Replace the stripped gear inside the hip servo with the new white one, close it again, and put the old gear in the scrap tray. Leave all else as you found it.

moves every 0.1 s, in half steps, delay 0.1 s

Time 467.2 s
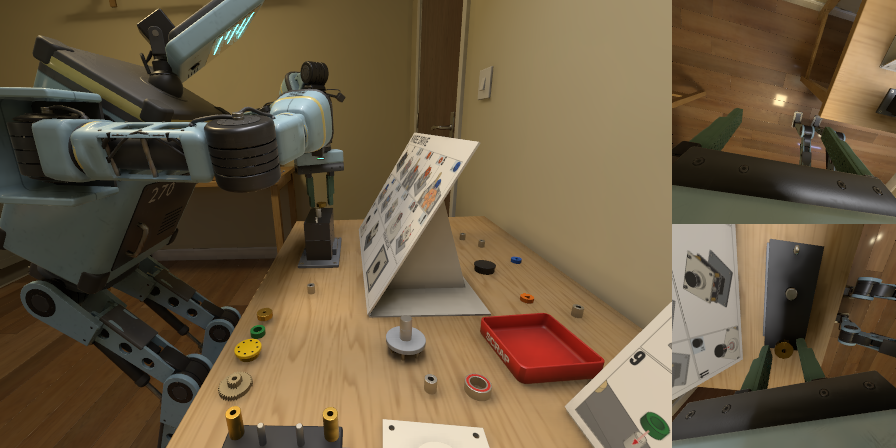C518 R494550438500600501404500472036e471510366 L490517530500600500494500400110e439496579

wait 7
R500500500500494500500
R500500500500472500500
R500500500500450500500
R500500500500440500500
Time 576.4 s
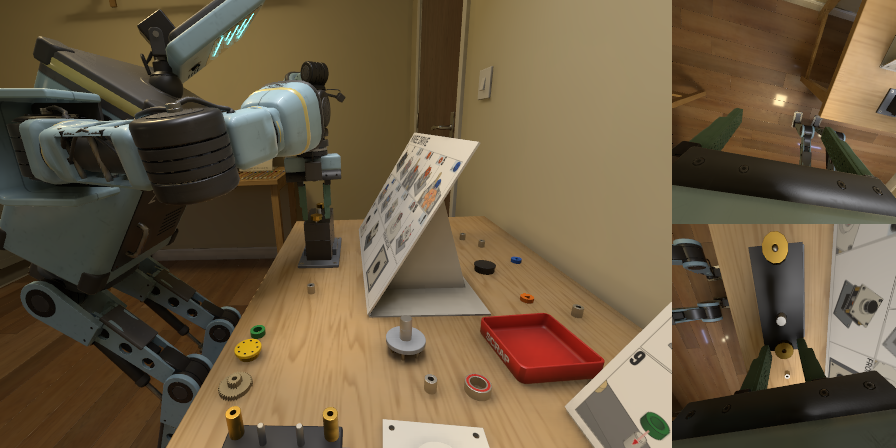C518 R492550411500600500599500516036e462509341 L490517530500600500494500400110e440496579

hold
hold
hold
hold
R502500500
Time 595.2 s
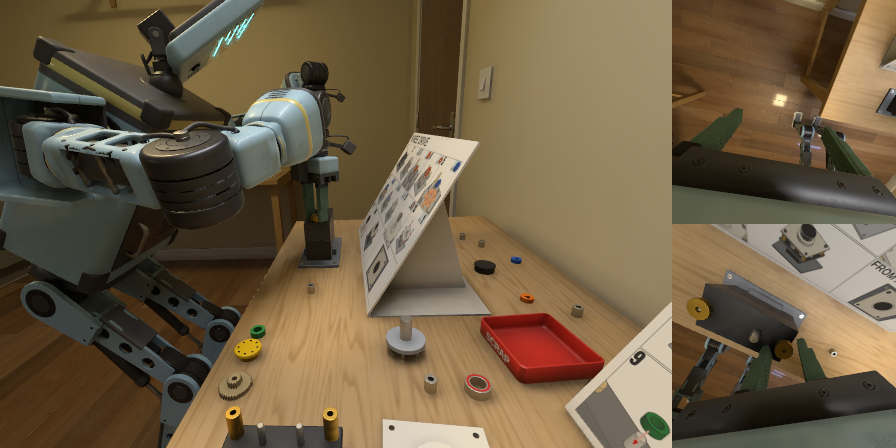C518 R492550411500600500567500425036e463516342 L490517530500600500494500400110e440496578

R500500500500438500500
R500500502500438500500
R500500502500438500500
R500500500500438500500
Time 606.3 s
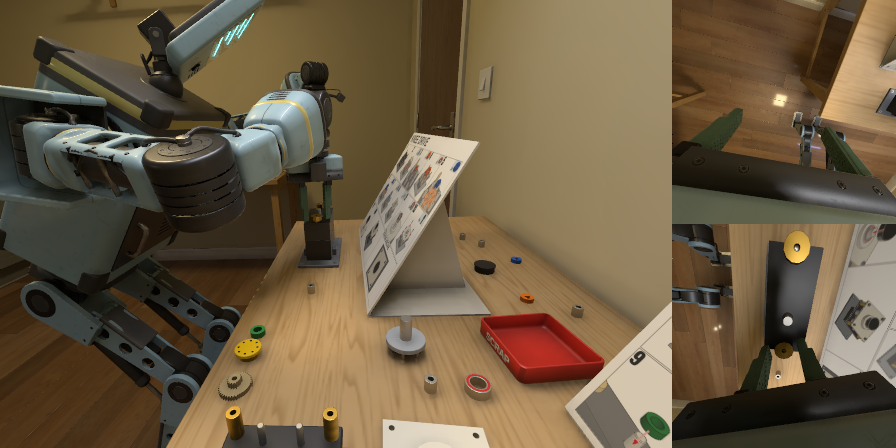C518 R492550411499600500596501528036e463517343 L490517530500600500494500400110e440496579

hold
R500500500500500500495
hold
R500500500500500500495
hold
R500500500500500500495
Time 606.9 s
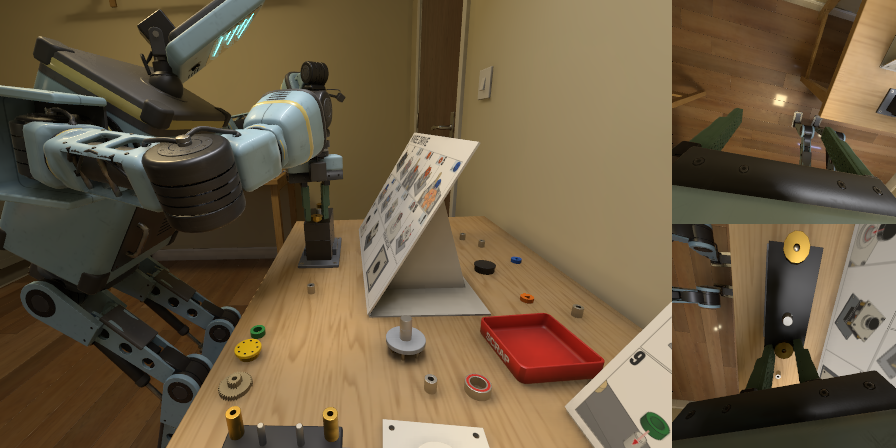C518 R492550411499600500596501528027e463517343 L490517530500600500494500400110e440496578

hold
R500500500500500500495
hold
hold
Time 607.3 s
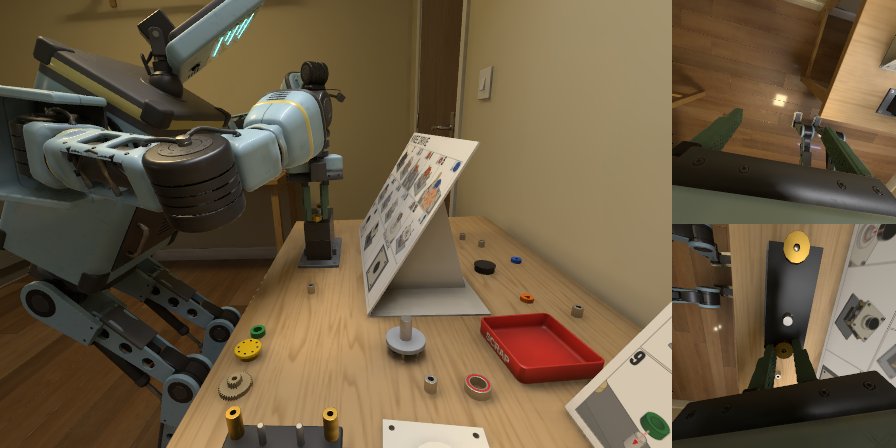C518 R492550411499600500596501528023e463517343 L490517530500600500494500400110e440496578

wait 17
R500500500500510500500
R500500500500540500500
R500500500500566500500
R500500500500578500500
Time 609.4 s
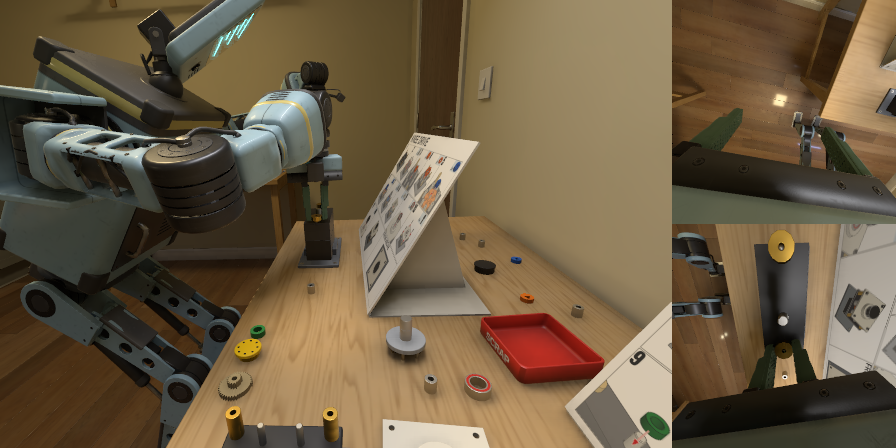C518 R492550411499600500600501508023e463517343 L490517530500600500494500400110e440496578

R500500500500580500500
R500500500500578500500
R500500500500578500500
R500500500500580500500
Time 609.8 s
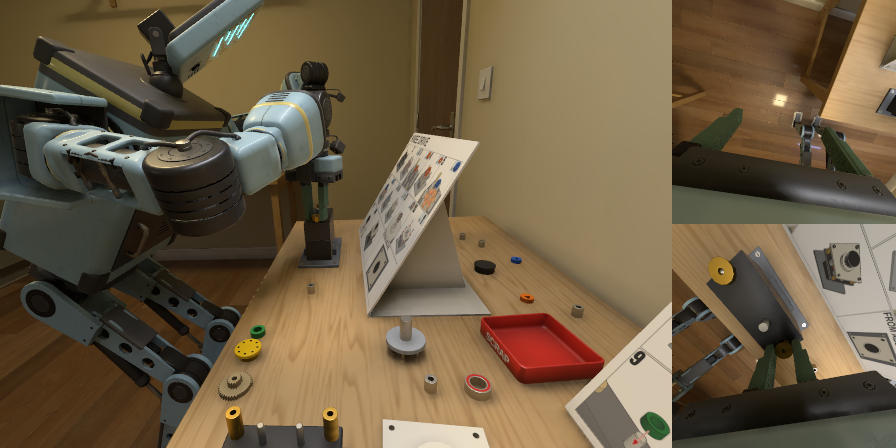C518 R492550411499600501587501451023e462518343 L490517530500600500494500400110e440496579

R500500500500580500500
R500500500500580500500
R500500500500580500500
R500500500500578500500
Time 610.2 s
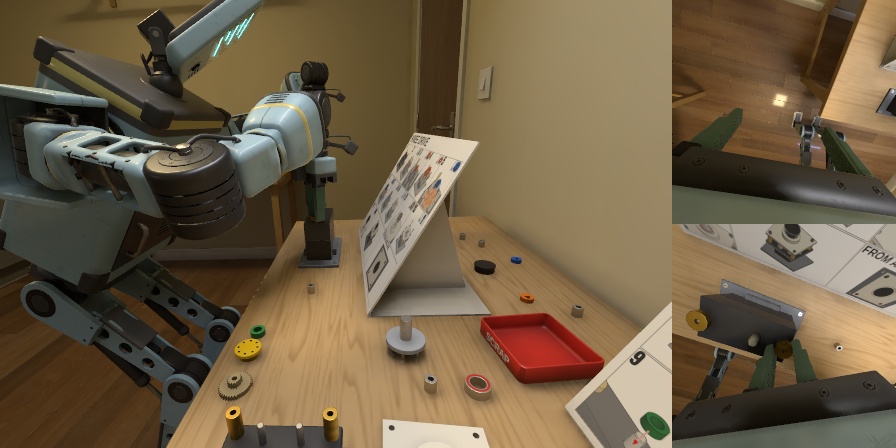C518 R492550411500600501544501410023e462519343 L490517530500600500494500400110e440496579

R500500500500578500500
R500500500500580500500
R500500500500580500500
R500500500500580500500
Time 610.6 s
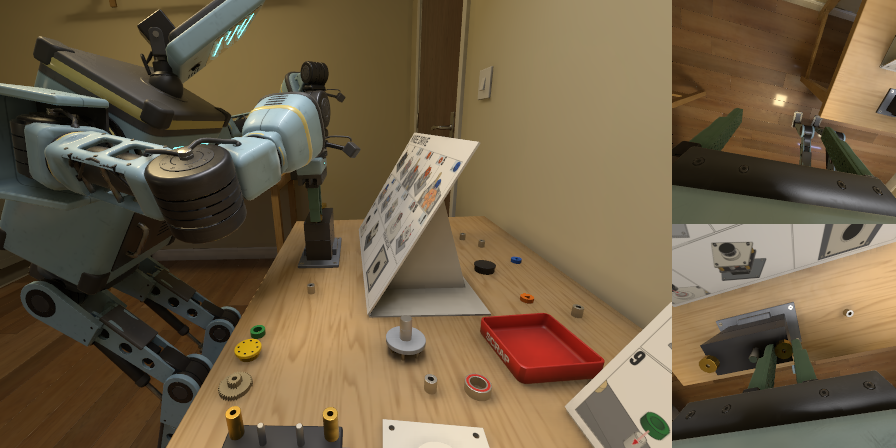C518 R492551411501600501486501401023e462520343 L490517530500600500494500400110e440496579

R500500500500580500500
R500500500500578500500
R500500500500578500500
R500500500500580500500
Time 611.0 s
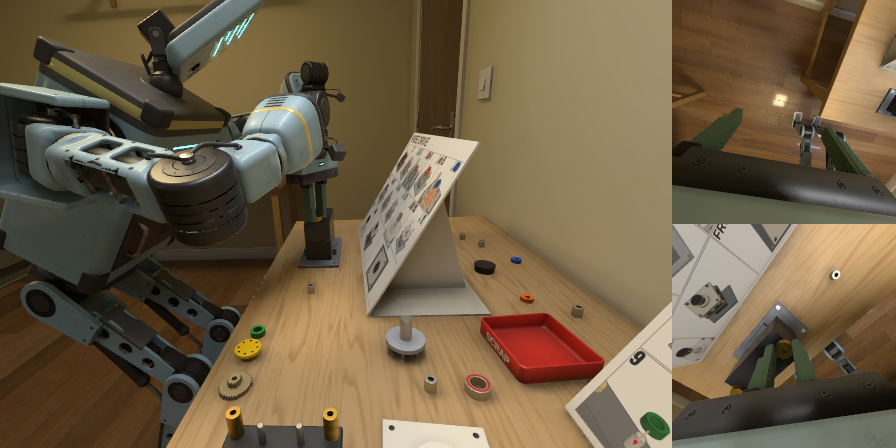C518 R492551411501600500433501426023e462521344 L490517530500600500494500400110e440496578

R500500500500580500500
R500500500500570500500
R500500500500540500500
hold
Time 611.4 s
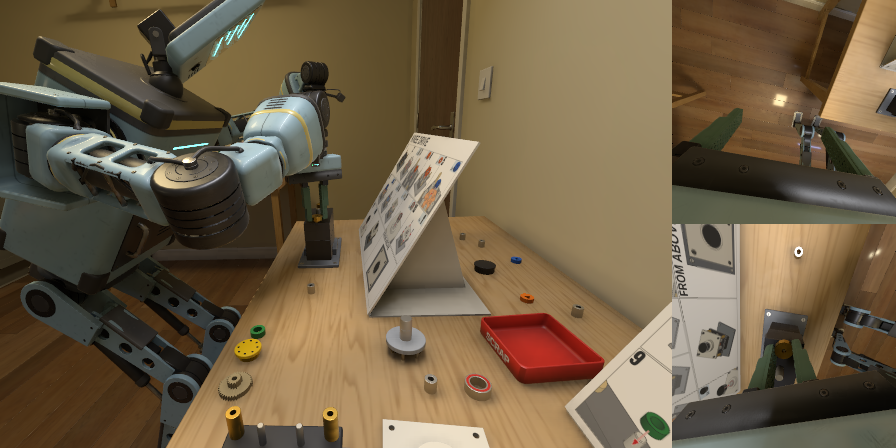C518 R492551411501600500404501470023e463523345 L490517530500600500494500400110e440496578

hold
R500500500500500500514
R500500500500500500513
hold
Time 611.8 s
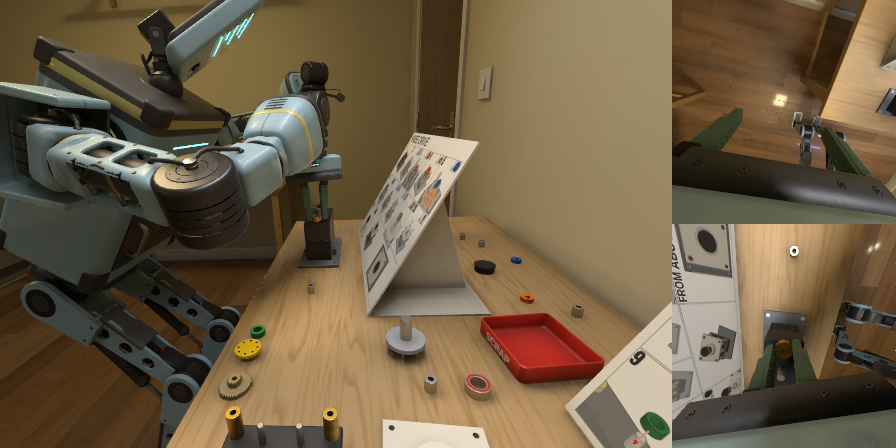C518 R492551411501600500404501472030e463523345 L490517530500600500494500400110e440496578

hold
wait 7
R500500500500492500500
R500500500500470500500
R500500500500448500500
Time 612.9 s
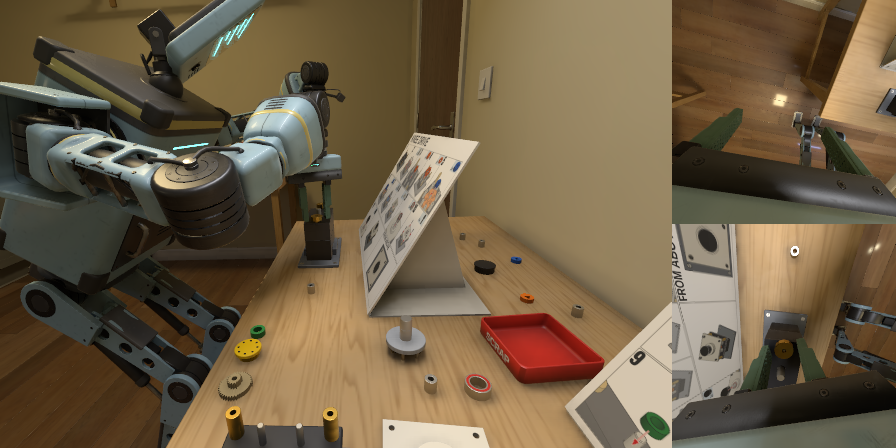C518 R492551411501600500405501470036e463523345 L490517530500600500494500400110e440496578

R500500500500440500500
R500500500500438500500
R500500500500438500500
R500500500500438500500
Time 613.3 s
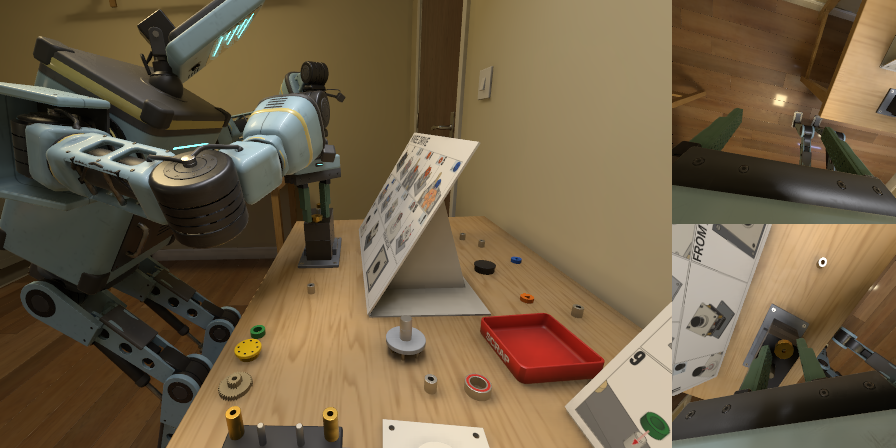C518 R492551411501600500425501434036e462522344 L490517530500600500494500400110e440496578

R500500500500438500500
R500500500500440500500
R500500500500440500500
R500500500500438500500
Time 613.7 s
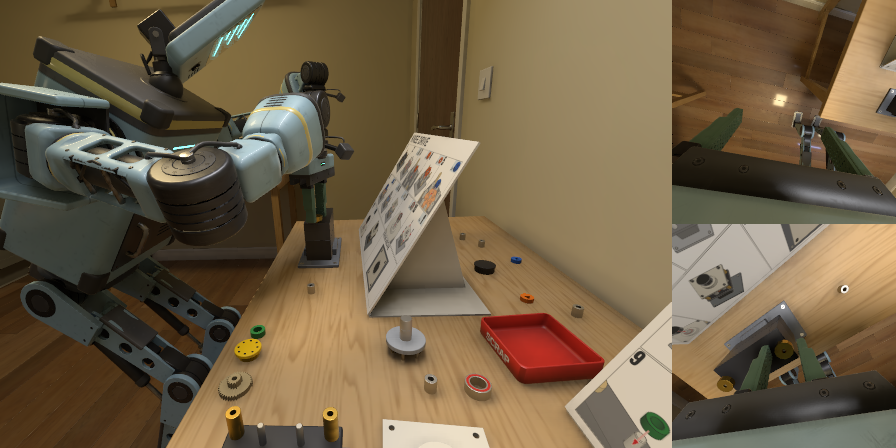C518 R492551411501600501463501407036e462521344 L490517530500600500494500400110e440496578

R500500500500438500500
R500500500500438500500
R500500502500438500500
R500500502500440500500
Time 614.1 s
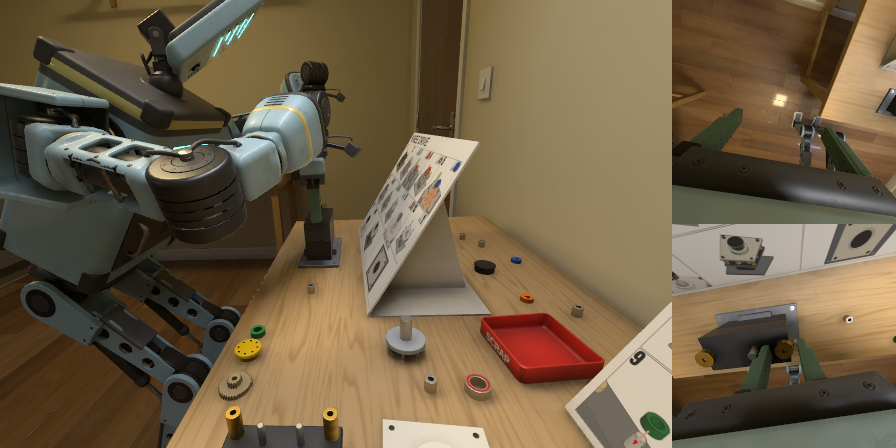C518 R492551411500600501509501400036e462520344 L490517530500600500494500400110e440496578

R500500500500440500500
R500500500500438500500
R500500500500438500500
R500500500500438500500
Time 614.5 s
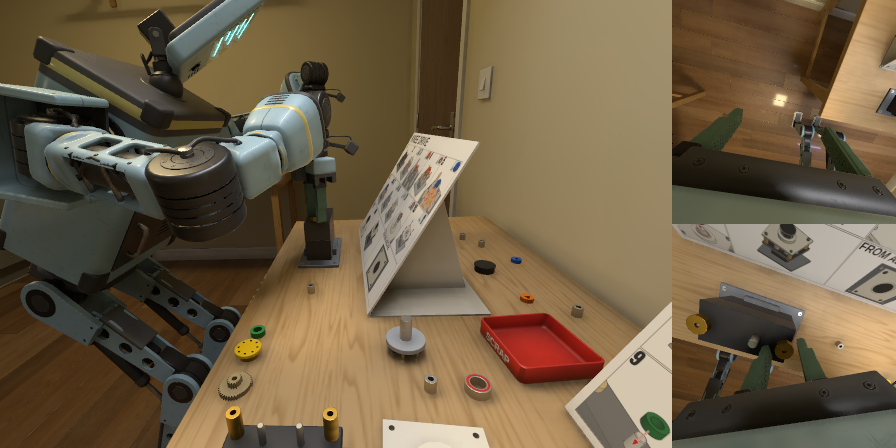C518 R492551411500600501558501418036e463519344 L490517530500600500494500400110e440496578

R500500498500440500500
R500500498500440500500
R500500500500438500500
R500500500500438500500
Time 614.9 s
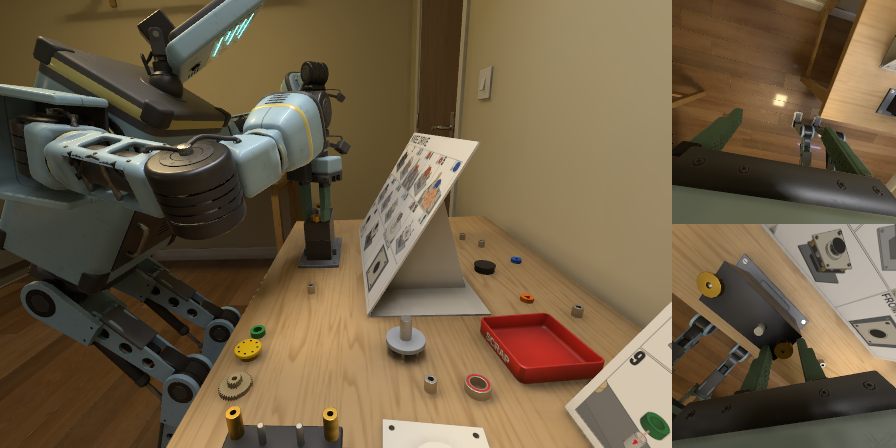C518 R492551411500600501585501447036e462519343 L490517530500600500494500400110e440496578

R500500500500438500500
R500500500500440500500
R500500500500440500500
R500500500500438500500
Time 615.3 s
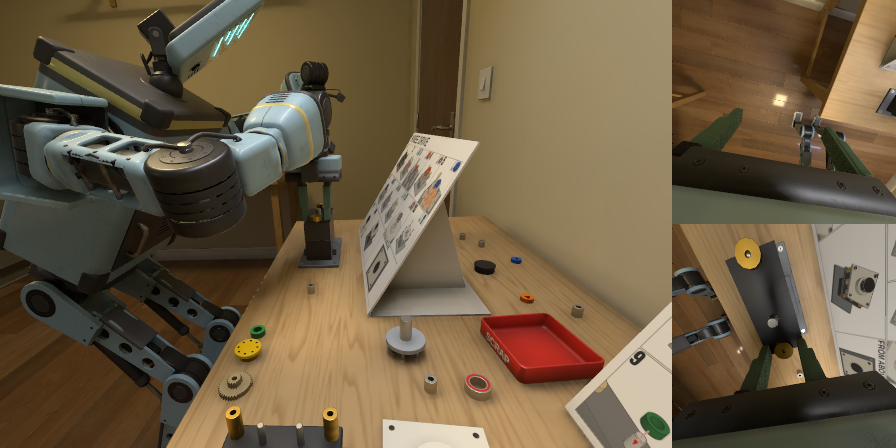C518 R492551411499600500600501491036e463518343 L490517530500600500494500400110e440496579

R500500500500446500500
R500500500500470500500
hold
hold
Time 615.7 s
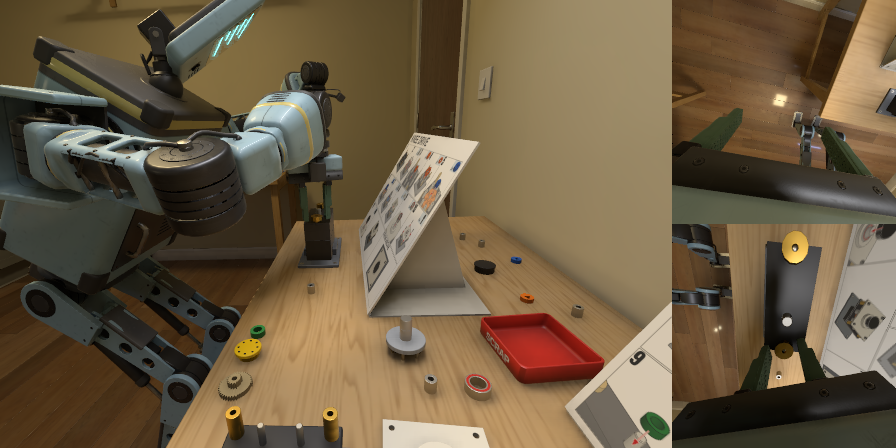C518 R492551411499600500596501527036e463518343 L490517530500600500494500400110e440496578

hold
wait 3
R498500500500500500495
hold
R500500500500500500495
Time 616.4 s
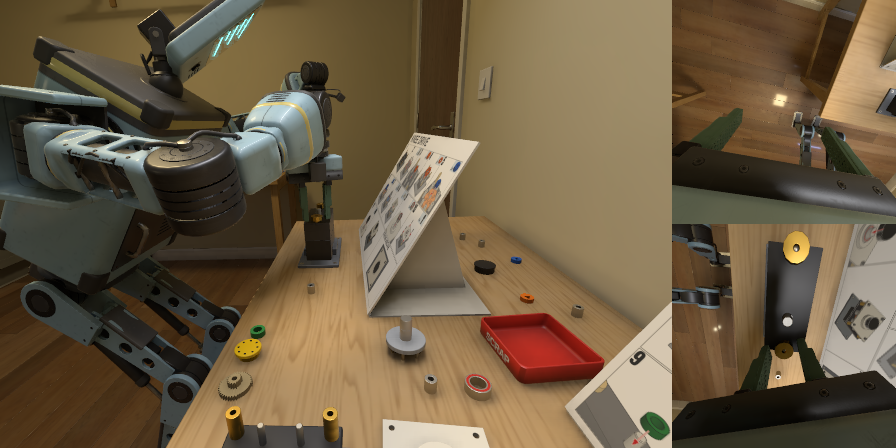C518 R492551411499600500596501528031e463518343 L490517530500600500494500400110e440496578

R500500500500500500495
hold
R500500500500500500495
hold
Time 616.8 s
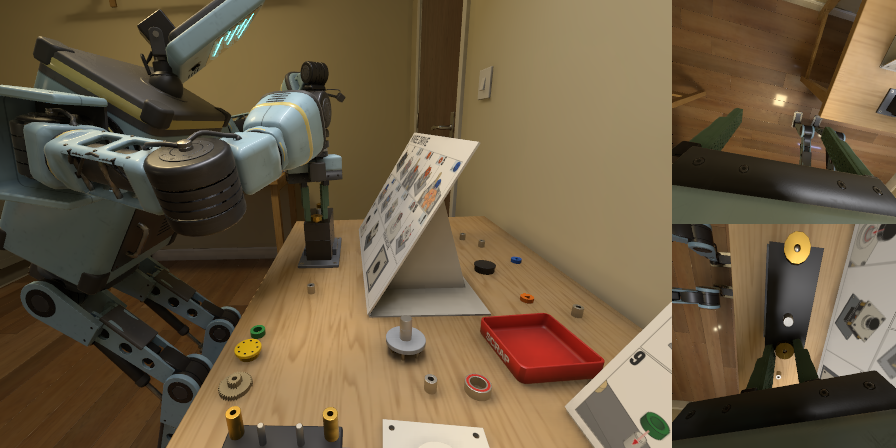C518 R492551411499600500596501528026e463518343 L490517530500600500494500400110e440496578

R500500498500500502495
hold
hold
hold
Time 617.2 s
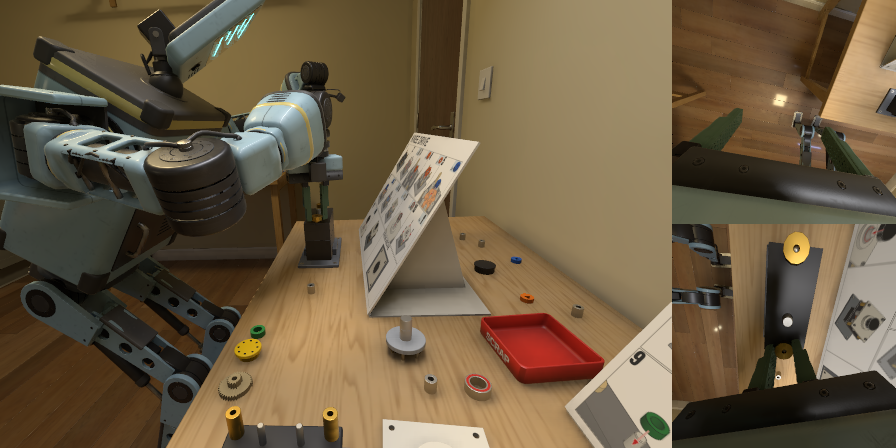C518 R492551411499600501596501528023e463518343 L490517530500600500494500400110e440496579

R500500500
hold
R500500500500500500500
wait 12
R500500500500510500500
R500500500500538500500
R500500500500566500500
R500500500500578500500
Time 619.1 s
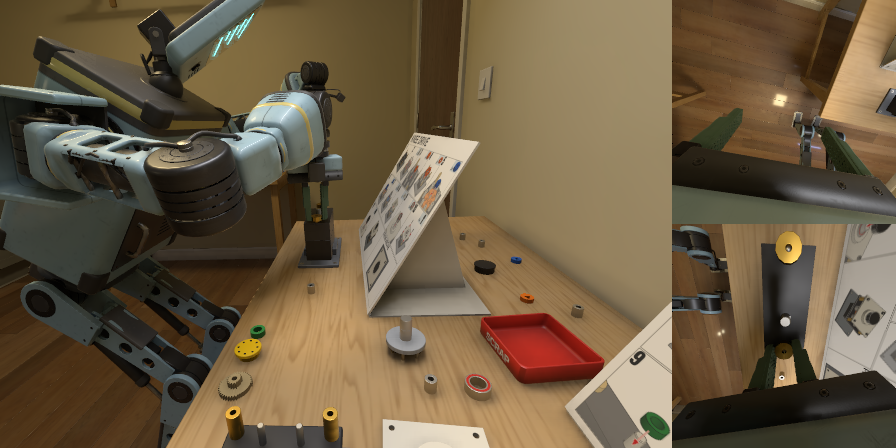C518 R492551411499600501599501515023e463518343 L490517530500600500494500400110e440496578

R500500500500580500500
R500500500500580500500
R500500500500578500500
R500500500500578500500
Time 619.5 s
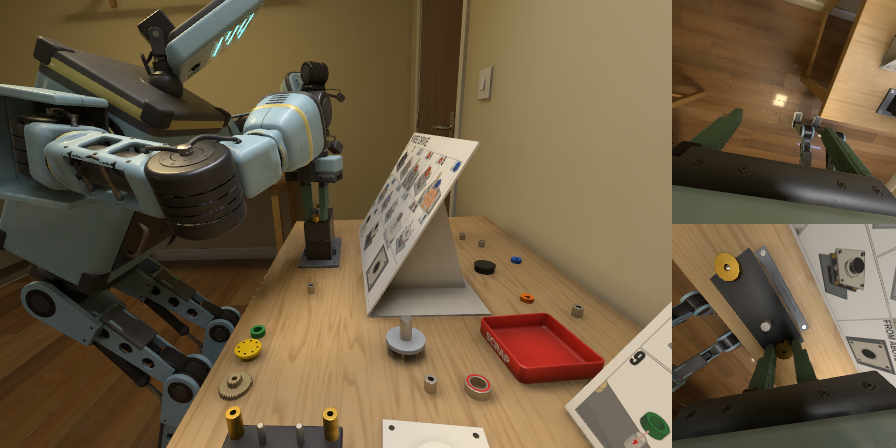C518 R492551411500600501590501457023e462519343 L490517530500600500494500400110e440496579

R500500500500580500500
R500500500500580500500
R500500500500580500500
R500500498500580500500
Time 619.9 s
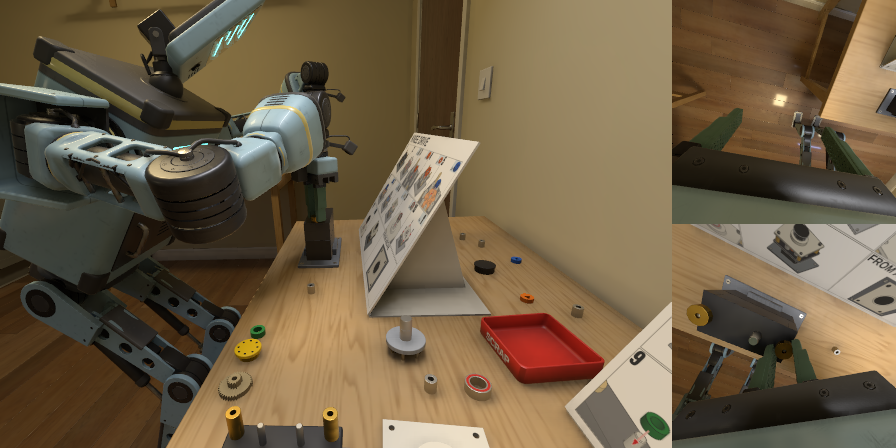C518 R493551411500600501544501410023e462521344 L490517530500600500494500400110e440496578

R500500498500578500500
R500500500500578500500
R500500500500580500500
R500500500500580500500
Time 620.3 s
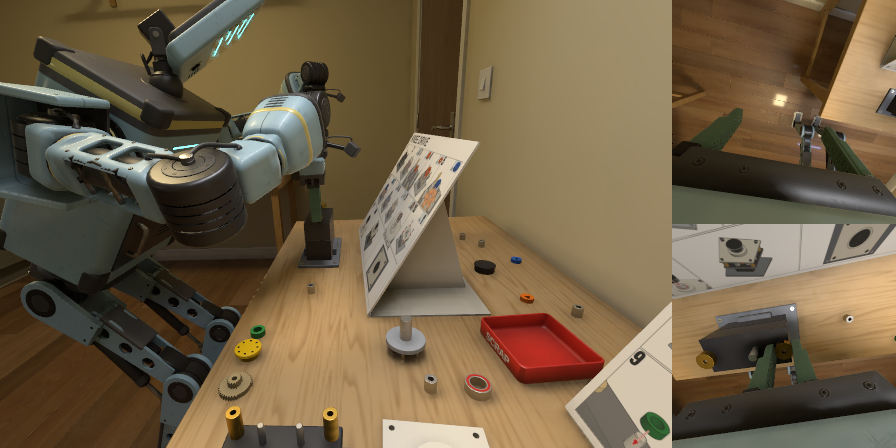C518 R493551411501600501494501400023e462522344 L490517530500600500494500400110e440496579

R500500500500580500500
R500500500500580502500
R500500500500578502500
R500500500500578500500
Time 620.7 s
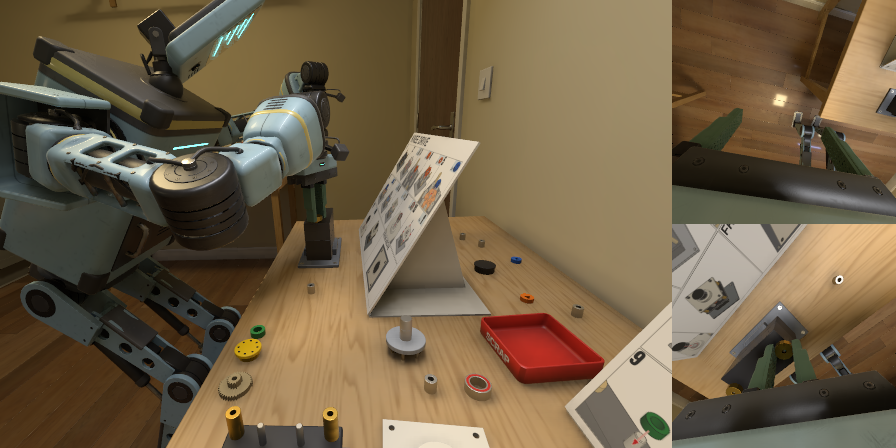C518 R493551411501600500433501426023e462524345 L490517530500600500494500400110e440496578

R500500500500580500500
R500500500500570500500
R500500500500540500500
hold
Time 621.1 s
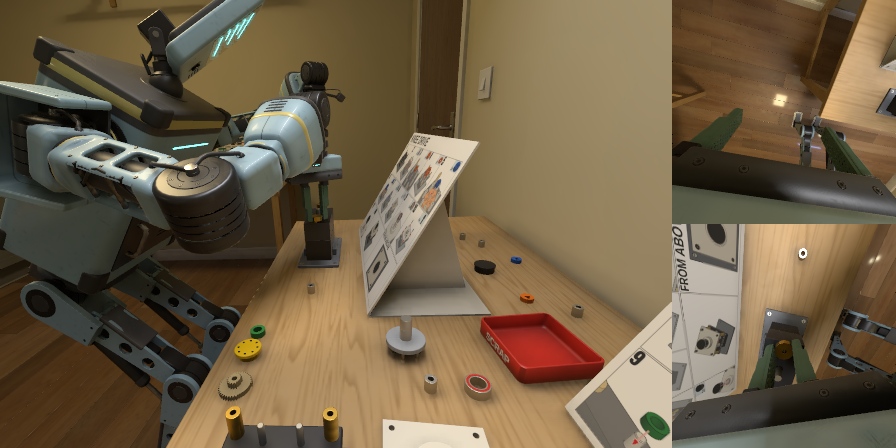C518 R492551411501600500406501467023e462525346 L489517530500600500494500400110e440496579

hold
R500500500500500500514
R500500500500500500513
hold
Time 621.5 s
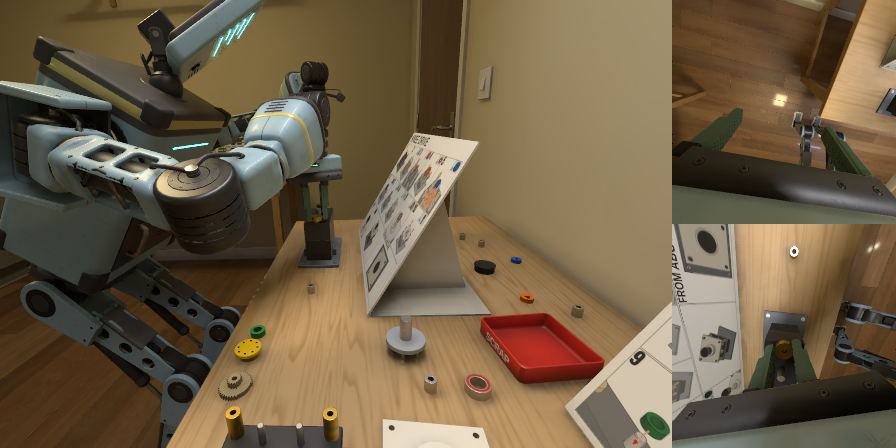C518 R492551411501600500404501472030e462525346 L490517530500600500494500400110e440496579

hold
hold
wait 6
R500500500500492500500
R500500500500470500500
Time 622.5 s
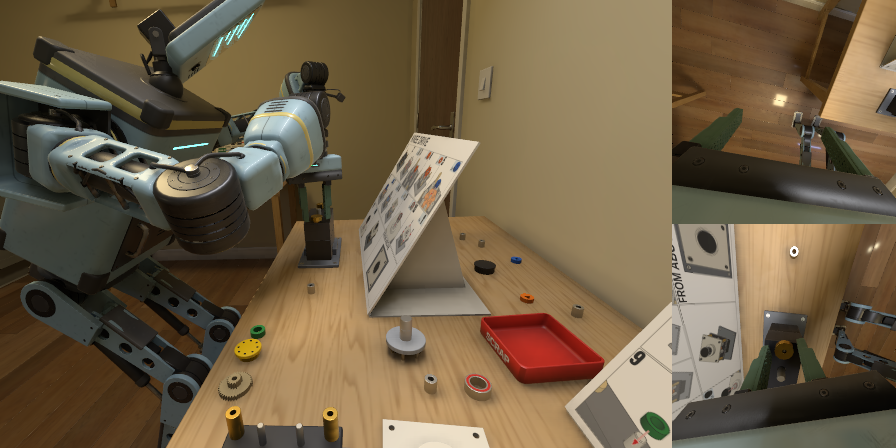C518 R492551411501600500404501472036e462525346 L490517530500600500494500400110e440496578

R500500500500448500500
R500500500500440500500
R500500502500438500500
R500500502500438500500
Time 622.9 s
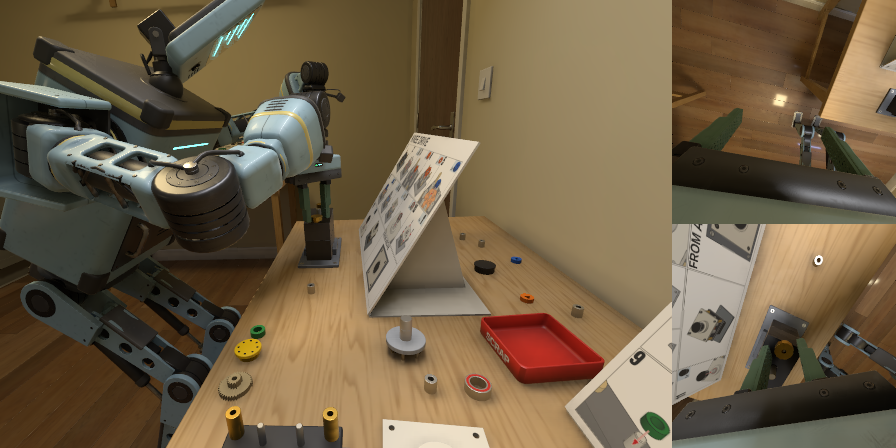C518 R492551411501600500421501438036e462524345 L490517530500600500494500400110e440496578

R500500500500438500500
R500500498500438500500
R500500500500440500500
R500500500500440500500
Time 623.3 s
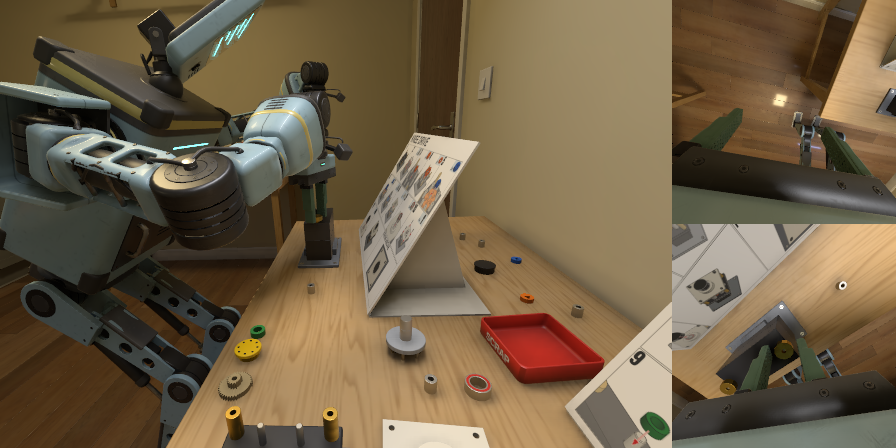C518 R492551411501600500458501409036e462523345 L490517530500600500494500400110e440496579

R500500500500438500500
R500500500500438500500
R500500500500438500500
R500500500500438500500
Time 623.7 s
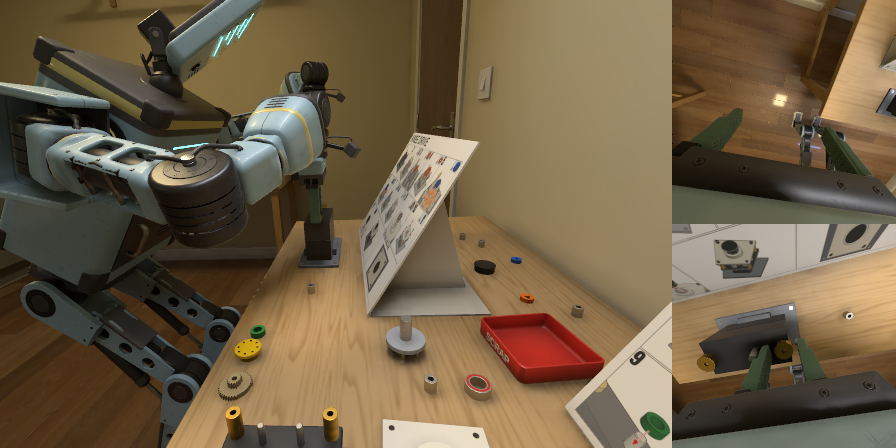C518 R492551411500600500503500400036e462522344 L490517530500600500494500400110e440496579

R500500500500440500500
R500500500500440500500
R500500500500438500500
R498500500500438500500
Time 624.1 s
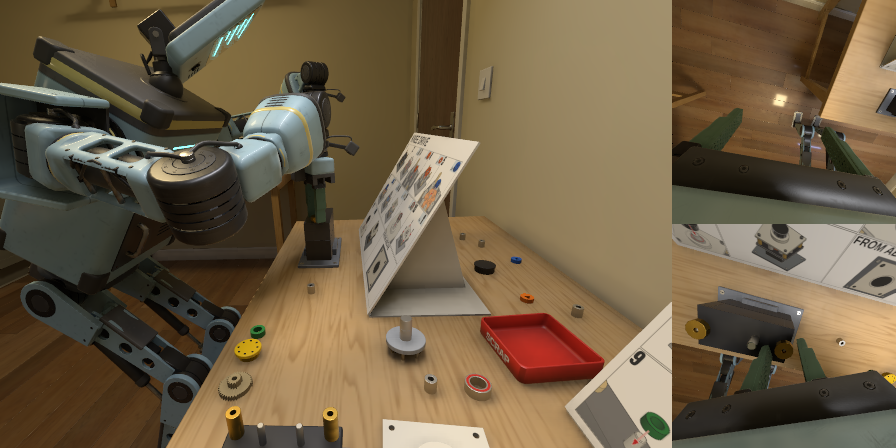C518 R492551411500600501547500412036e462521344 L490517530500600500494500400110e440496578

R498500500500440500500
R500500500500438500500
R502500500500438500500
R502500500500440500500
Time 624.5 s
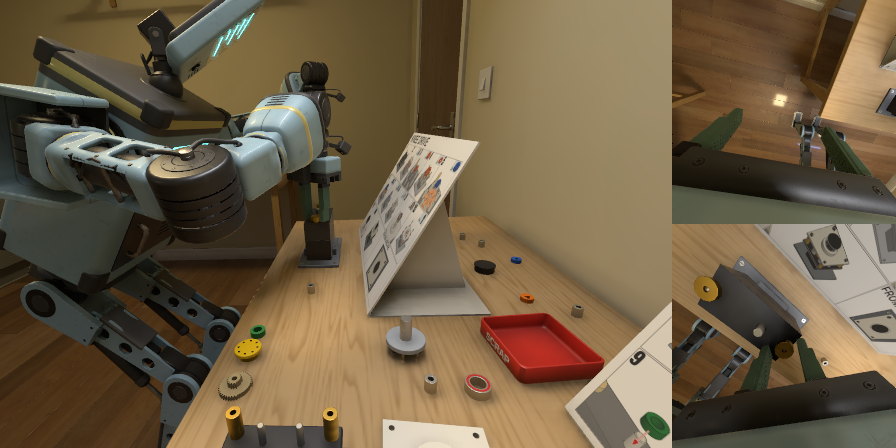C518 R492551411500600500585500448036e462520344 L490517530500600500494500400110e440496578

R500500500500440500500
R498500500500438500500
R498500500500438500500
R500500500500438502500
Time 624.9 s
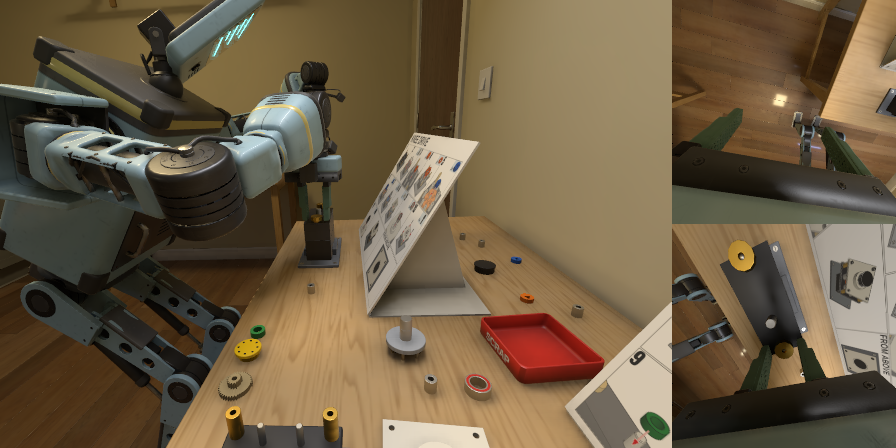C518 R492551411500600500599500485036e463520344 L490517530500600500494500400110e440496578

R502500500500438502500
R500500502500446500500
R500500502500470500500
hold
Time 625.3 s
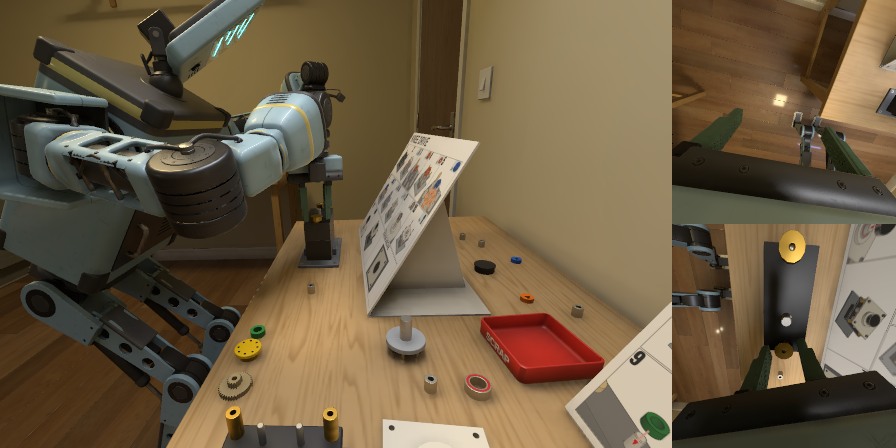C518 R492551411499600500596501527036e463519344 L490517530500600500494500400110e440496578

R500500500
hold
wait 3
R500500498502500500495
hold
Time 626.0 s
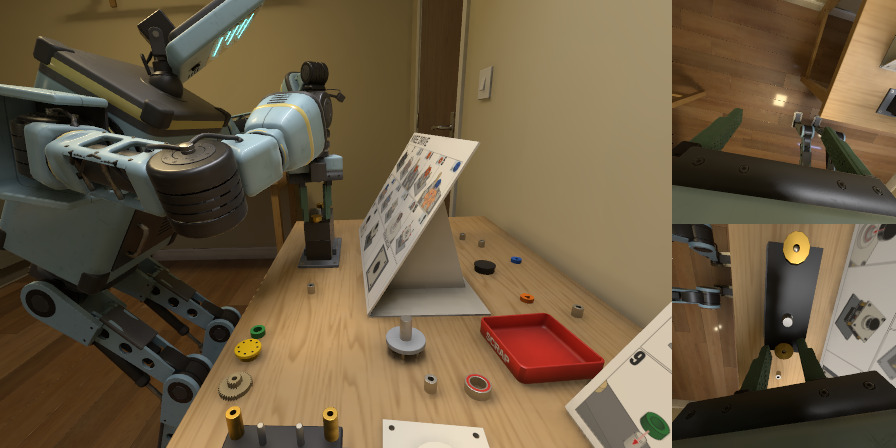C518 R492551411499600500596501528036e463519344 L490517530500600500494500400110e440496578

R500500500500500500495
hold
R500500500500500500495
hold
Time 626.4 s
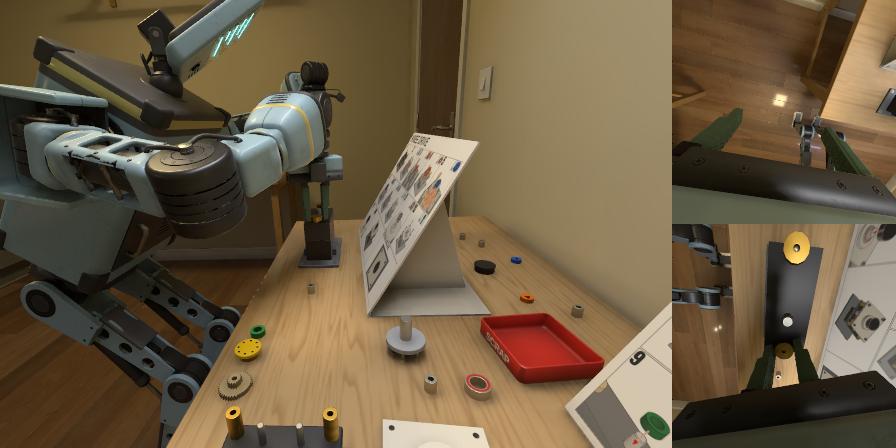C518 R492551411499600501596501528024e463519344 L490517530500600500494500400110e440496579

R500500500500500500495
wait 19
R500500500500510500500
R500500500500540500500
R500500500500566500500
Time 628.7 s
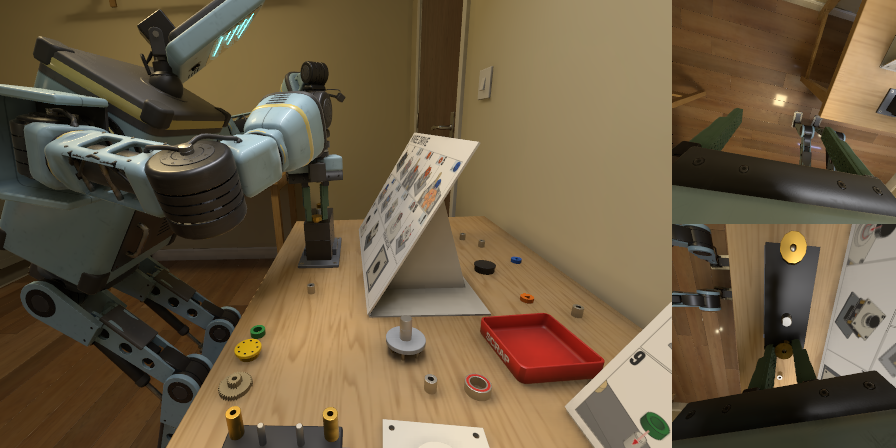C518 R492551411499600501598501521023e463519344 L490517530500600500494500400110e440496578

R500500500500578500500
R500500500500580500500
R500500500500578500500
R500500500500578500500
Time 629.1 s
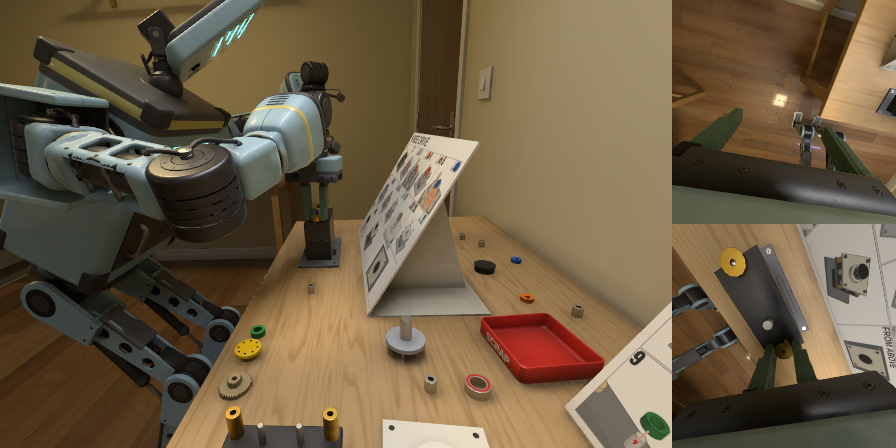C518 R492551411500600501593501464023e462520344 L490517530500600500494500400110e440496579

R500500500500580500500
R500500500500580500500
R500500500500578500500
R500500500500580500500
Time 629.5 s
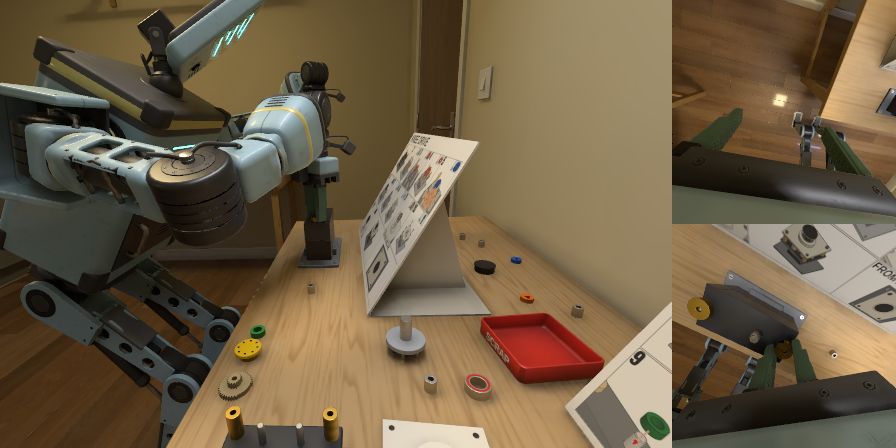C518 R492551411500600501557501418023e462521344 L490517530500600500494500400110e440496578

R498500500500580500500
R498500500500578500500
R498500500500578502500
R500500500500580502500
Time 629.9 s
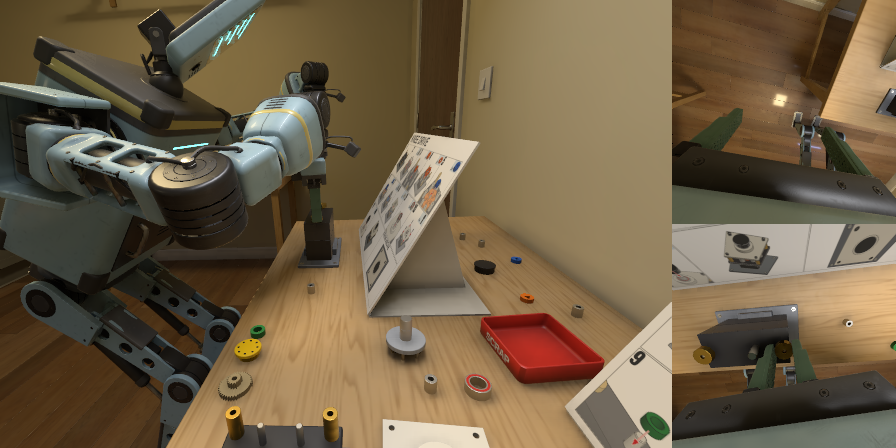C518 R492551411501600501501501400023e462523344 L490517530500600500494500400110e440496578

R500500500500580500500
R500500500500580500500
R500500500500580500500
R500500500500580500500
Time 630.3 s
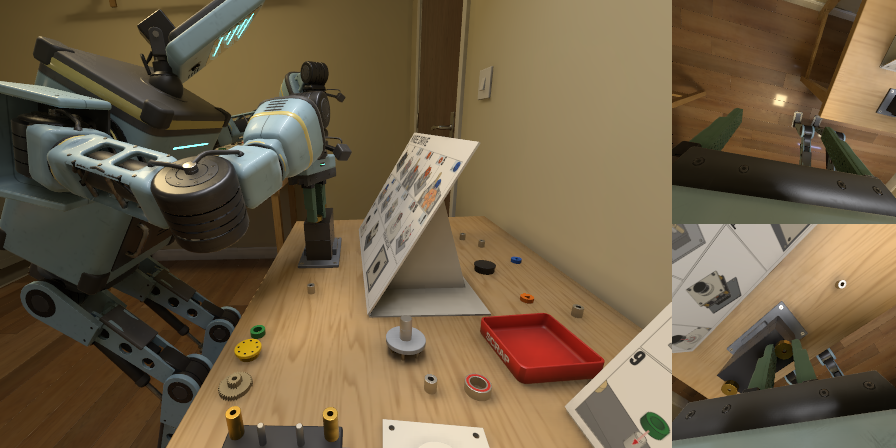C518 R492551411501600500444501417023e462524345 L490517530500600500494500400110e440496578

R500500500500578500500
R500500500500578500500
R500500500500570500500
R500500500500540500500
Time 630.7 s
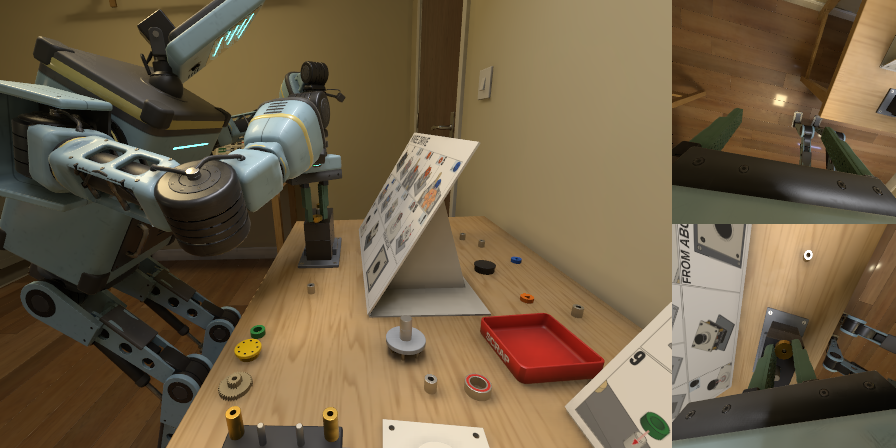C518 R492551411501600500408501462023e462526346 L490517530500600500494500400110e440496579

hold
hold
R500500500500500500515e499510504
R500500500500500500513
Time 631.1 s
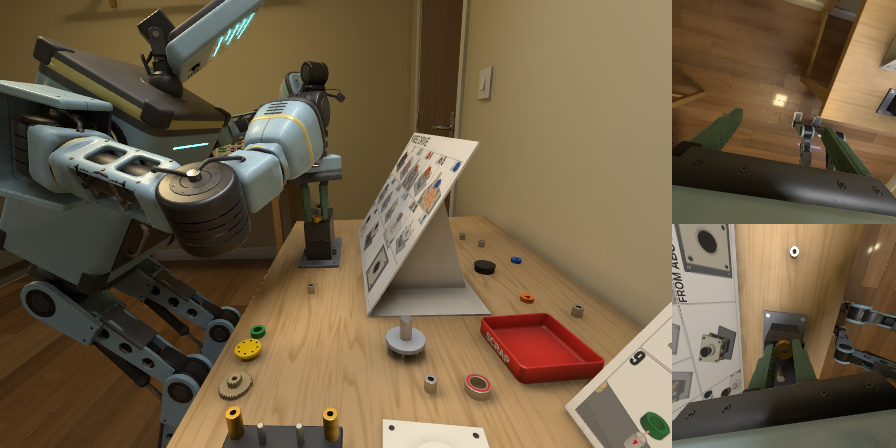C518 R492551411501600500404501472024e462526346 L490517530500600500494500400110e440496578

hold
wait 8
R500500500500500500495
hold
R500500500500500500495
